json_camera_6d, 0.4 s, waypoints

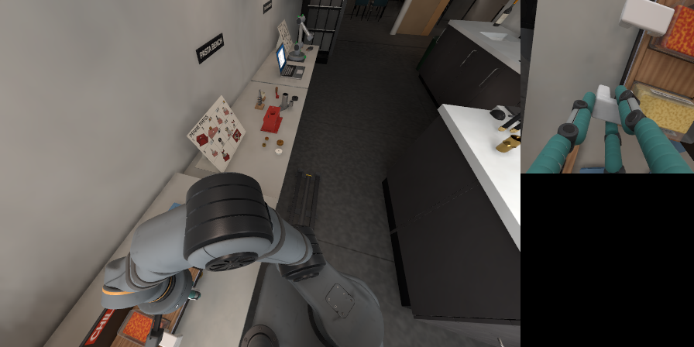R -213 361 527, 1 62 78, -73 54 -42, 32. Base. Camera 779, 0 -61 -79
{"arm": {"position": [-0.213, 0.361, 0.527], "rotation": [0.686, 0.567, -0.455, -0.727, 0.540, -0.424], "gripper": 0.032}, "base": [0.000, 0.000, 0.000]}

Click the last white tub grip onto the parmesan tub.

{"arm": {"position": [-0.213, 0.369, 0.537], "rotation": [0.687, 0.568, -0.453, -0.727, 0.539, -0.425], "gripper": 0.022}, "base": [0.000, 0.000, 0.000]}
